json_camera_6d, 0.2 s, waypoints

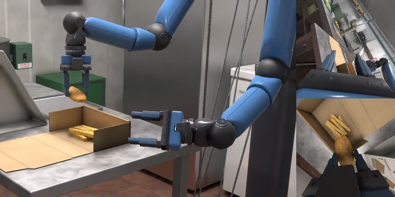R -235 -20 1611, 0 99 13, -95 4 -30, 51. L -35 77 1286, -99 -7 12, 11 -92 37, 60. Base. Camera 512, 4 -97 -25
{"right": {"position": [-0.235, -0.020, 1.611], "rotation": [0.302, 0.123, -0.945, -0.953, 0.040, -0.299], "gripper": 0.051}, "left": {"position": [-0.035, 0.077, 1.286], "rotation": [-0.089, -0.376, -0.922, 0.106, -0.924, 0.366], "gripper": 0.060}, "base": [0.000, 0.000, 0.000]}

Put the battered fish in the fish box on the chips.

{"right": {"position": [-0.211, -0.004, 1.569], "rotation": [0.461, 0.104, -0.881, -0.887, 0.081, -0.454], "gripper": 0.046}, "left": {"position": [-0.035, 0.077, 1.286], "rotation": [-0.089, -0.380, -0.921, 0.107, -0.923, 0.370], "gripper": 0.060}, "base": [0.001, 0.000, 0.000]}
